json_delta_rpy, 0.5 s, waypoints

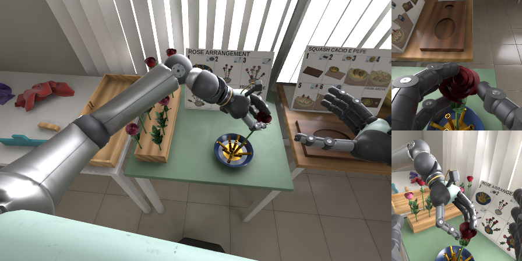R 461 -218 408, 54 84 -7, 84 -52 14, 126, tips 0 -75 145, 23 74 147, 0 74 147, -23 74 147. L 557 -123 281, 18 -80 -58, -98 -12 -14, 44, tips 0 32 145, 23 -7 146, 0 -29 147, -23 -13 146. Base. Camera 127 12 738, 59 11 -80, 18 -98 0

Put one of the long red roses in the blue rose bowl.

{"right": {"position": {"x": 0.1, "y": -0.1, "z": -0.1}}, "left": {"position": {"x": 0.1, "y": -0.1, "z": 0.0}, "grip": 0.45, "thumb": {"thumb_x": 0.0, "thumb_y": 7.7, "thumb_z": 0.2}, "index": {"index_x": 0.0, "index_y": -9.2, "index_z": 0.1}, "middle": {"middle_x": 0.0, "middle_y": -7.9, "middle_z": 0.3}, "ring": {"ring_x": 0.0, "ring_y": -9.4, "ring_z": 0.1}}}
